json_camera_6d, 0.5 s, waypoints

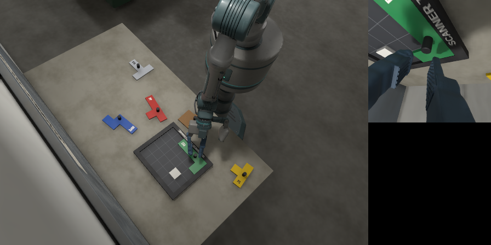R 64 137 1099, -12 90 41, 99 14 -2, 26. Base. Camera 1103, 7 -45 -89
{"arm": {"position": [0.064, 0.137, 1.099], "rotation": [0.077, -0.404, 0.912, 0.990, 0.138, -0.023], "gripper": 0.026}, "base": [0.000, 0.000, 0.000]}

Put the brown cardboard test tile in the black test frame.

{"arm": {"position": [0.064, 0.035, 1.104], "rotation": [-0.111, -0.420, 0.901, 0.993, -0.075, 0.088], "gripper": 0.041}, "base": [0.000, 0.000, 0.000]}
